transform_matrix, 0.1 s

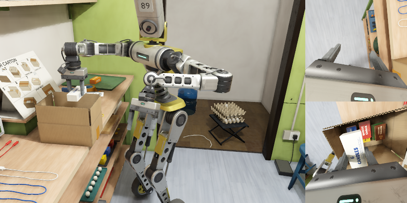R 510 17 246, -1 -1 -100, 72 -69 0, 48. L 407 398 179, 38 17 -91, 42 -91 1, 90. Base. Camera 917 1138 675, -57 -73 -38, -79 61 1
right matrix: 0.691 0.723 -0.010 0.510 0.722 -0.691 -0.008 0.017 -0.012 -0.002 -1.000 0.246; gripper: 0.048
left matrix: 0.822 0.420 0.384 0.407 0.384 -0.907 0.170 0.398 0.420 0.008 -0.908 0.179; gripper: 0.090
base: 0.000 0.000 0.000

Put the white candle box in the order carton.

right matrix: 0.685 0.729 0.000 0.517 0.729 -0.685 0.000 0.031 0.000 0.000 -1.000 0.246; gripper: 0.042
left matrix: 0.822 0.420 0.384 0.407 0.384 -0.908 0.169 0.398 0.420 0.008 -0.908 0.179
